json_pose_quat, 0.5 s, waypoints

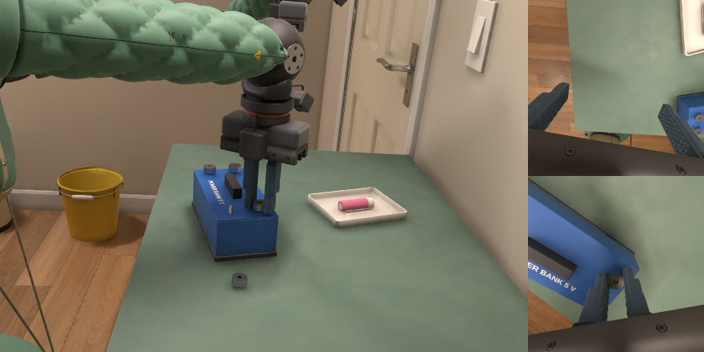R 746 -260 83, 0 0 -100, 95 -32 0, 18. L 751 95 208, 0 0 -100, 0 -100 0, 110. Camera 811 -984 416, -8 92 -38, 99 11 7
{"right": {"position": [0.746, -0.260, 0.083], "rotation": [0.000, 0.812, 0.584, 0.000], "gripper": 0.018}, "left": {"position": [0.751, 0.095, 0.208], "rotation": [0.001, -1.000, 0.000, 0.001], "gripper": 0.110}}

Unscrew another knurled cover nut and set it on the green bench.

{"right": {"position": [0.745, -0.260, 0.082], "rotation": [0.000, 0.397, 0.918, 0.000], "gripper": 0.009}}
